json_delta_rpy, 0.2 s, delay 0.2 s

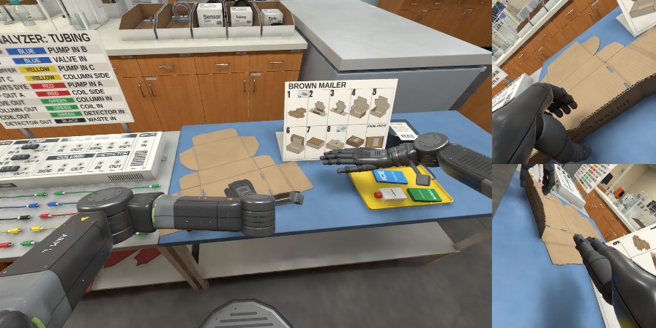R 490 -370 873, 10 23 -97, 40 88 25, 29, tips 55 104 74, 26 144 97, 5 153 102, -18 145 98, -39 121 88. L 409 -20 865, 15 4 -99, -96 -25 -15, 59, tips 15 -10 125, 21 -85 126, 4 -84 125, -12 -84 122, -28 -85 109. Base. Head -3 46. Camera 87 -7 1398, 67 -3 -74, -5 -100 0

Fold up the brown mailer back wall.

{"left": {"position": {"x": 0.3, "y": -0.1, "z": -3.9}, "grip": 0.46, "index": {"index_x": 0.0, "index_y": 3.1, "index_z": 0.0}, "middle": {"middle_x": 0.0, "middle_y": 3.1, "middle_z": 0.0}, "ring": {"ring_x": 0.0, "ring_y": 3.1, "ring_z": 0.0}, "little": {"little_x": 0.1, "little_y": 2.9, "little_z": 0.0}}}
